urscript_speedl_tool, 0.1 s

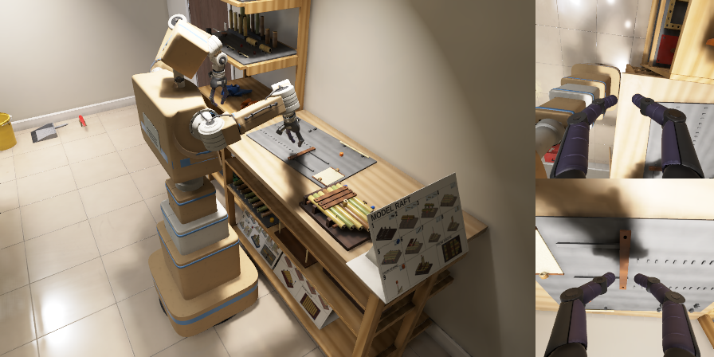R 142 912 1497, 25 95 19, -60 0 80, 27, tips 0 -22 146, 0 22 146. L -245 821 1732, -7 100 4, 75 3 66, 20, tips 0 19 146, 0 -18 146. Base. Camera 1010, 0 60 80, 100 -1 0

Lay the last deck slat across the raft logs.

speedl(in_tool([0.026, -0.003, 0.109, 0.00, 0.00, 0.00]), a=5) # right
rq_move(220) # right
set_thumb([0.000, 0.000, 0.000]) # right
set_index([0.000, 0.000, 0.000]) # right
speedl(in_tool([0.000, 0.000, 0.000, 0.00, 0.00, 0.00]), a=5) # left
rq_move(214) # left
set_thumb([0.000, 0.000, 0.000]) # left
set_index([0.000, 0.000, 0.000]) # left
set_base([0.000, 0.000, 0.00])
